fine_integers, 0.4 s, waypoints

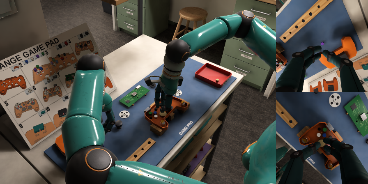R 495 -39 75, 11 9 -99, 78 -63 3, 7, tips 0 -12 145, 12 11 146, -12 11 146. L 574 189 105, 0 0 -100, 65 76 0, 2, tips 0 10 145, 12 -9 147, -12 -9 147. Base. Camera 147 525 720, 47 -58 -66, -78 -63 0
49490,-3925,7533,-27961,-13436,-2201,654,0,-1241,14546,1151,1127,14623,-1152,1119,14625,57377,18949,10512,-10972,-29416,-50,238,0,1005,14497,1152,-949,14661,-1151,-937,14663,0,0,0

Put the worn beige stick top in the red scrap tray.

49203,-4058,5464,-28024,-13317,-2203,1008,0,-1441,14546,1151,1327,14623,-1151,1319,14625,57376,18953,10509,-10971,-29416,-50,286,0,1035,14509,1151,-948,14651,-1151,-1005,14636,-3,-8,-4
